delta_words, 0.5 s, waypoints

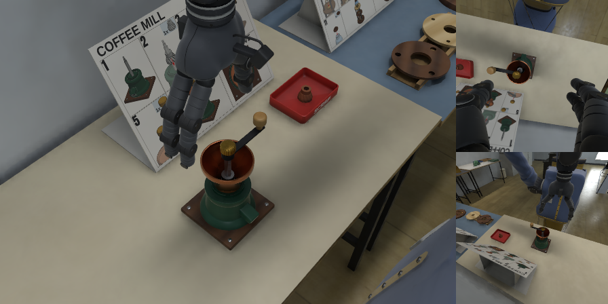R -21 534 517, 0 100 0, -57 0 -82, 149, tips 0 -87 177, 15 85 178, -15 83 179. Camera 873, 0 77 64, 100 0 0

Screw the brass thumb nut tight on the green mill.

R left 18 up 4 near 36 tipaway 0 open 4t500495500i500505500m500508499
